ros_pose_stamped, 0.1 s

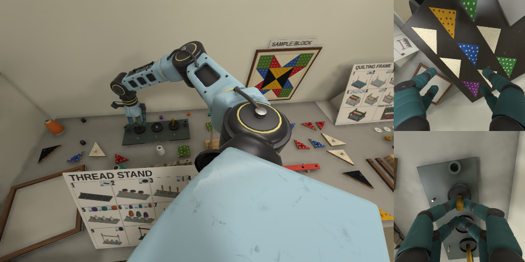R 550 -383 68, 0 0 -100, 42 -91 0, 7, tips 18 -10 130, 19 12 130, -19 5 130, -19 -4 130. L 434 316 313, 0 0 -100, 13 99 0, 80, tips 18 48 131, 19 -48 131, -19 -49 131, -19 48 131. Base. Head -64 52. Camera 87 -67 635, 27 -55 -79, -90 -44 0
right_pose: {position: {x: 0.5498, y: -0.3831, z: 0.0684}, orientation: {x: 0.976, y: 0.216, z: 0.000, w: 0.001}}
right_gripper: {position: 0.0066}
right_thumb: {thumb_x: 0.0180, thumb_y: -0.0104, thumb_z: 0.1300}
right_index: {index_x: 0.0186, index_y: 0.0125, index_z: 0.1302}
right_middle: {middle_x: -0.0186, middle_y: 0.0051, middle_z: 0.1300}
right_ring: {ring_x: -0.0186, ring_y: -0.0043, ring_z: 0.1305}
left_pose: {position: {x: 0.4343, y: 0.3159, z: 0.3128}, orientation: {x: 0.063, y: 0.998, z: -0.001, w: 0.001}}
left_gripper: {position: 0.0804}
left_thumb: {thumb_x: 0.0181, thumb_y: 0.0482, thumb_z: 0.1308}
left_index: {index_x: 0.0186, index_y: -0.0485, index_z: 0.1309}
left_middle: {middle_x: -0.0186, middle_y: -0.0485, middle_z: 0.1310}
left_ring: {ring_x: -0.0186, ring_y: 0.0484, ring_z: 0.1312}
base: {forward: 0.0000, left: 0.0000, turn_left: 0.000}
head: {pan: -1.111, tilt: 0.910}

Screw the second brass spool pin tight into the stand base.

right_pose: {position: {x: 0.5492, y: -0.3817, z: 0.0687}, orientation: {x: 0.988, y: 0.151, z: -0.001, w: 0.001}}
right_gripper: {position: 0.0000}
right_thumb: {thumb_x: 0.0181, thumb_y: 0.0136, thumb_z: 0.1157}
right_index: {index_x: 0.0196, index_y: -0.0235, index_z: 0.1053}
right_middle: {middle_x: -0.0186, middle_y: -0.0279, middle_z: 0.1038}
right_ring: {ring_x: -0.0186, ring_y: 0.0311, ring_z: 0.1028}
left_pose: {position: {x: 0.4342, y: 0.3157, z: 0.3129}, orientation: {x: 0.063, y: 0.998, z: -0.001, w: 0.001}}
left_gripper: {position: 0.0810}
left_thumb: {thumb_x: 0.0182, thumb_y: 0.0484, thumb_z: 0.1308}
left_index: {index_x: 0.0186, index_y: -0.0484, index_z: 0.1309}
left_middle: {middle_x: -0.0186, middle_y: -0.0485, middle_z: 0.1309}
left_ring: {ring_x: -0.0186, ring_y: 0.0484, ring_z: 0.1311}
base: {forward: -0.0001, left: 0.0000, turn_left: 0.000}
